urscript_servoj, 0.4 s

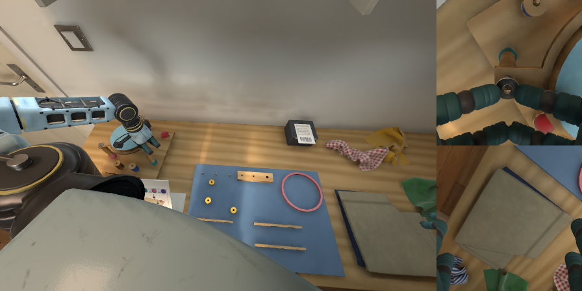R joints 86 94 -88 113 90 -88 -41, 378 -440 282, 0 0 -100, 50 87 0, 112, tips 19 -66 131, 19 66 131, -19 66 131, -19 -66 131. L joints 77 103 -109 118 77 -60 -82, 292 456 134, 0 0 -100, 17 99 0, 9, tips 19 11 109, 19 -14 109, -19 -7 108, -19 6 108. Torso joints 802. Base. Head 29 57. Camera 113 33 709, 47 26 -84, 48 -88 0
servoj([1.5057, 1.6431, -1.5318, 1.9709, 1.5666, -1.5394, -0.7228]) # right
rq_move(0) # right
set_thumb([0.019, -0.066, 0.131]) # right
set_index([0.019, 0.066, 0.131]) # right
set_middle([-0.019, 0.066, 0.131]) # right
set_ring([-0.019, -0.066, 0.131]) # right
servoj([1.3368, 1.8006, -1.9002, 2.0571, 1.3362, -1.0546, -1.4341]) # left
rq_move(234) # left
set_thumb([0.019, 0.011, 0.109]) # left
set_index([0.019, -0.014, 0.109]) # left
set_middle([-0.019, -0.007, 0.108]) # left
set_ring([-0.019, 0.006, 0.108]) # left
set_torso([0.802])
set_base([0.000, 0.000, 0.0000])
set_head([0.4999, 1.0005])

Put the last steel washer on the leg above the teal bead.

servoj([1.3298, 1.7920, -1.9092, 2.0475, 1.3315, -1.0384, -1.4317]) # left
rq_move(255) # left
set_thumb([0.019, 0.009, 0.108]) # left
set_index([0.019, -0.009, 0.106]) # left
set_middle([-0.019, -0.005, 0.106]) # left
set_ring([-0.019, 0.004, 0.106]) # left
set_base([0.000, 0.000, 0.0001])
set_head([0.4994, 0.9979])
